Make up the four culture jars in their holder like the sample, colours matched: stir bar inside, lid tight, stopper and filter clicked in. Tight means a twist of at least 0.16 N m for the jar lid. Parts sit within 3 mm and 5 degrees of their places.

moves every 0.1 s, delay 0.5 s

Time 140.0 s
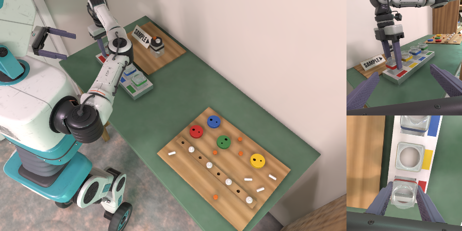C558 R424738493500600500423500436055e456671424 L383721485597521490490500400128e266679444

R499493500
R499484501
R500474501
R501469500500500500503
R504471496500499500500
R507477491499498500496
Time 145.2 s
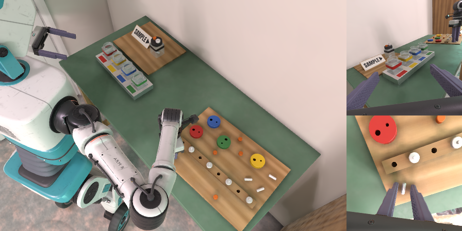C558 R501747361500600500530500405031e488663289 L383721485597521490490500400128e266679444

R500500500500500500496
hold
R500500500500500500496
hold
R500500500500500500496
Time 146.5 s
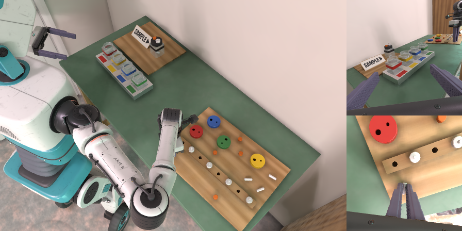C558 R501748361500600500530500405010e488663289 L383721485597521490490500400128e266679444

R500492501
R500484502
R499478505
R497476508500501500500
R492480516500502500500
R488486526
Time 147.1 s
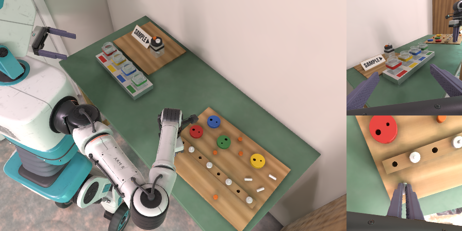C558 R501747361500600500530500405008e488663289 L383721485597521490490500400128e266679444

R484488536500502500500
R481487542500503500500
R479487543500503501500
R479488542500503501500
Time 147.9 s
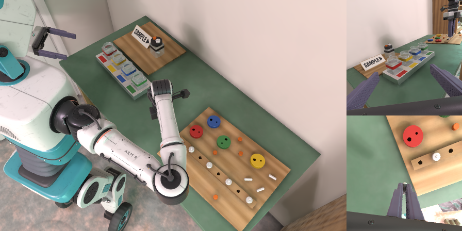C558 R492732380501600500526500403008e501665303 L383721485597521490490500400128e266679444

R480492546e506497560
R479492547500502501500e501497559
R479494547500503501500
R480496546501502500500
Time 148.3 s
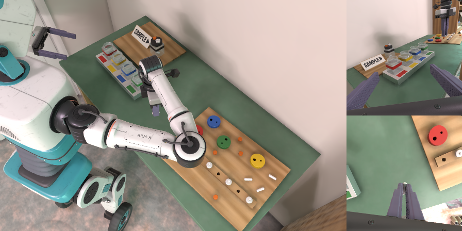C558 R483727399500600499522499402008e513668328 L383721485597521490490500400128e266679444

R480499545501501500500
R481501545501501500500
R484501539
R488501530502501500500
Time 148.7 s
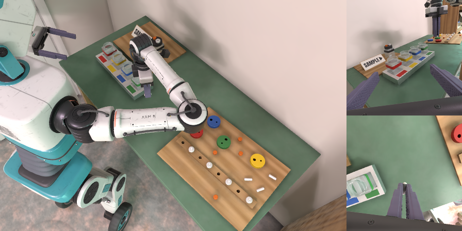C558 R474723419500600499518499402008e516668355 L383721485597521490490500400128e266679444

R492504520
R496507512501501500500
R499508506
R500508502
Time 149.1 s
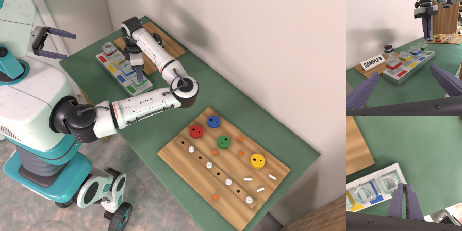C558 R465723440500600498516498401008e509668382 L383721485597521490490500400128e266679444

R500505500
hold
hold
R500500500500500500509
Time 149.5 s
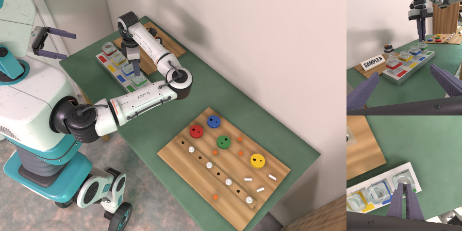C558 R462725446500600499514499401008e506668386 L383721485597521490490500400128e266679444

hold
hold
hold
hold
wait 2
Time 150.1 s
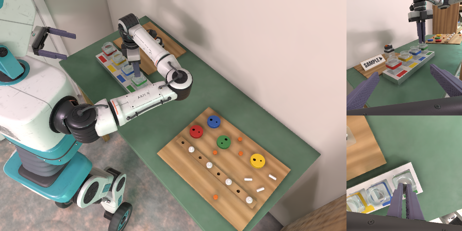C558 R462726447500600500514500401008e506669387 L383721485597521490490500400128e266679444

hold
hold
R501494499500500500504
R502488497500500500505
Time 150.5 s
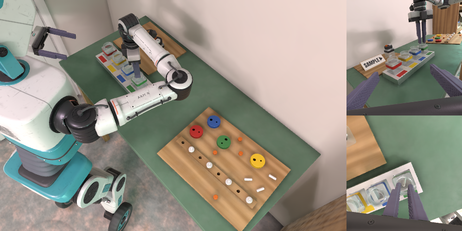C558 R462727447500600500514500401017e506669387 L383721485597521490490500400128e266679444

R508490491
R515497485
R523502479500501500500
R528504473500502500500
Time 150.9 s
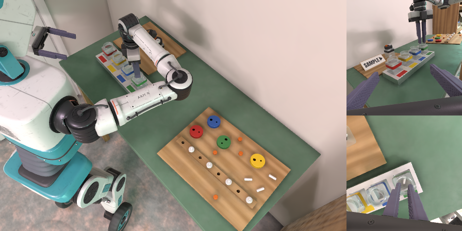C558 R462726447500600500514500401017e506669387 L383721485597521490490500400128e266679444

R532504468
R534503464500502500500e513498452
R535504463499502500505
R535505464499502500500
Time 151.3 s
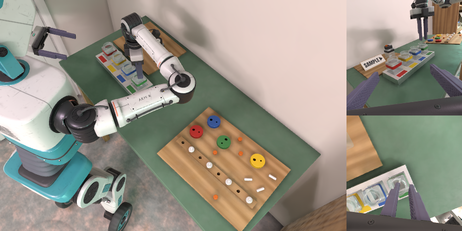C558 R469723441500600500514500401022e510668379 L383721485597521490490500400128e266679444

R535504464
R537502464500502500503
R536503463
R535505462499502500500
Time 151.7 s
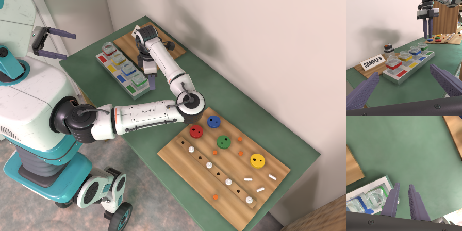C558 R481725428500600501511501401022e515668364 L383721485597521490490500400128e266679444

R535504462499502499500
R535502463499502499500
R536502464499502500500
R537502464500502500500
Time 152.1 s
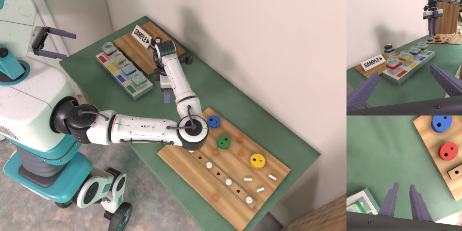C558 R499727410499600501508501400025e515669336 L383721485597521490490500400128e266679444

R537503463500502499504
R536504463499502499500
R536505463e488500479
R536506462500502500500e488501481
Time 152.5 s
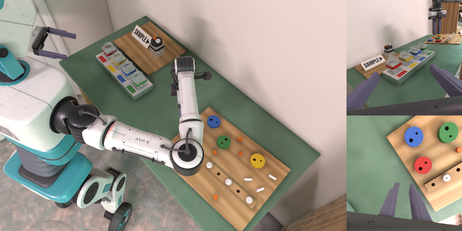C558 R513728396500600500506500400025e511668322 L383721485597521490490500400128e266679444

R535504462500502500505e489500484
R534503464499502499500e492498488
R533504465499502499500e494499492
R534505465500502499500e496499494
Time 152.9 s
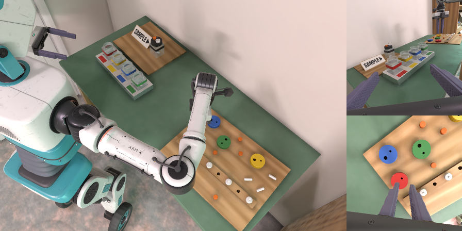C558 R529729380500600500503500400025e505666310 L383721485597521490490500400128e266679444

R535505463e498500497
R536504464500502499503e501500501
R535504465
R534504467499502499497
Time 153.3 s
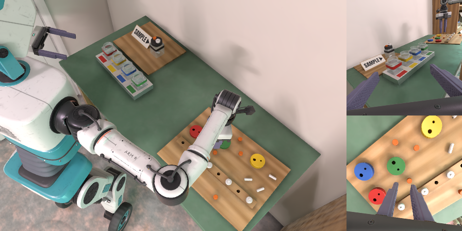C558 R544731363500600500500500400030e501666303 L383721485597521490490500400128e266679444

R529507471
R523511476
R516517484500501499500
R508521491
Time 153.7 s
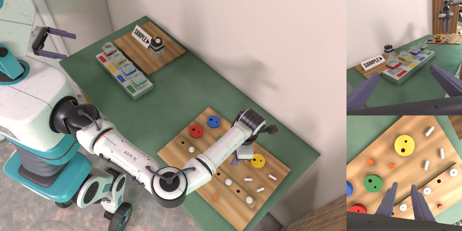C558 R560733347499600501498501400033e500666301 L383721485597521490490500400128e266679444

R503519497
R501513500
R500509501
R500508501
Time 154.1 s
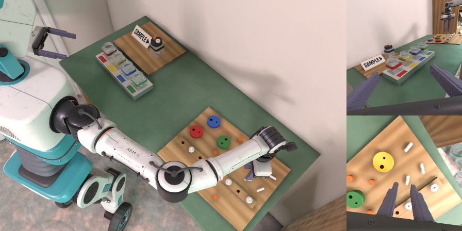C558 R571737336500600500496500400030e503666305 L383721485597521490490500400128e266679444

R500508500
R501506500
R501503500
hold
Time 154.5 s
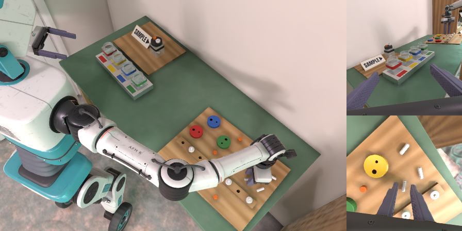C558 R573744334500600500495500400030e504666306 L383721485597521490490500400128e266679444

hold
R500501500
R500502499500500500496
hold
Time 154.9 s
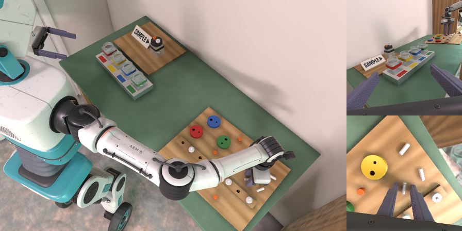C558 R573747334500600500495500400030e504666307 L383721485597521490490500400128e266679444

hold
R500500501500500500496
hold
R500500500500500500496
hold
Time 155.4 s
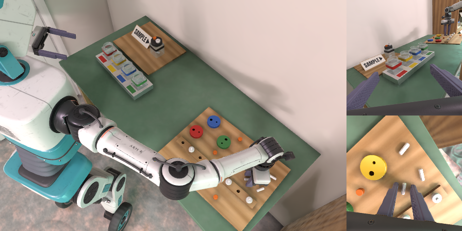C558 R573748334500600500495500400030e504666307 L383721485597521490490500400128e266679444

R500500500500500500496
hold
R500500500500500500496
hold
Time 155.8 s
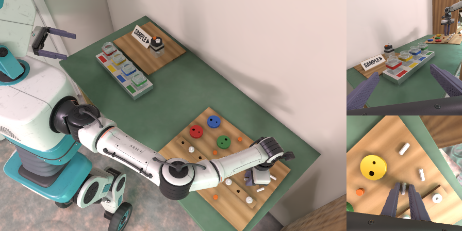C558 R573748334500600500495500400018e504666307 L383721485597521490490500400128e266679444

R500500500500500500497
hold
hold
hold
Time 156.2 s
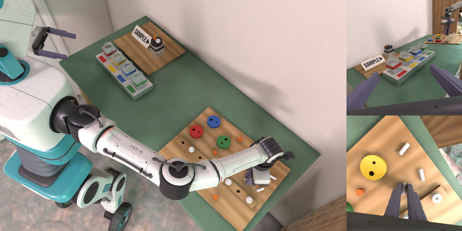C558 R573748334500600500495500400010e504666307 L383721485597521490490500400128e266679444

hold
R500493500
R500485501
R498478502
R493476505e496502493
R485482513499501500500
R477489521
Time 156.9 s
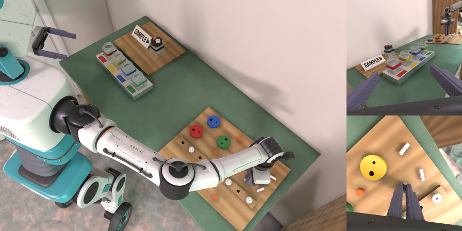C558 R573748334500600500495500400008e504666307 L383721485597521490490500400128e266679444

R471492528500502501500
R468493533
R465492536500502501500
R463492537500503501500
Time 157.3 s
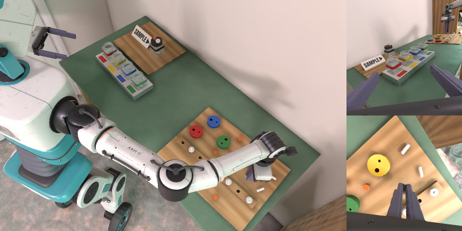C558 R572740335500600500495500400008e503666305 L383721485597521490490500400128e266679444

R464494536e501503501
R465495536501502501500
R466495538501502501500
R465495540501502501500
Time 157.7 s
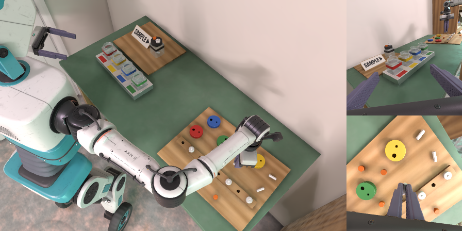C558 R560735347501600500493500400008e500665301 L383721485597521490490500400128e266679444

R463496539500502501500
R461495538500502501500
R463494538501502501500
R465493538501502501500
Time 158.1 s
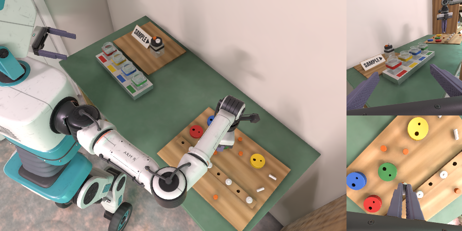C558 R544732362501600499489500401008e500666302 L383721485597521490490500400128e266680444

R465494537500503500500
R464494537
R464494537500502501500e514501536
R463494537501502501500e512499539 Le501497502
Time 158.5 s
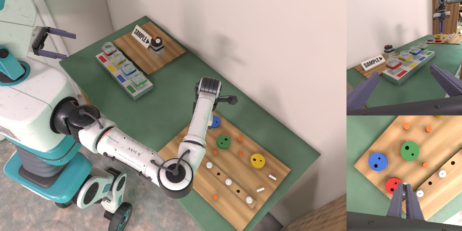C558 R528730379501600499486500401008e505666308 L383721485597521490490500400128e266680444

R463494537501502501500e510499542
R464493537500502500500 Le499504498
R464494537500502500500
R464495538501502501500
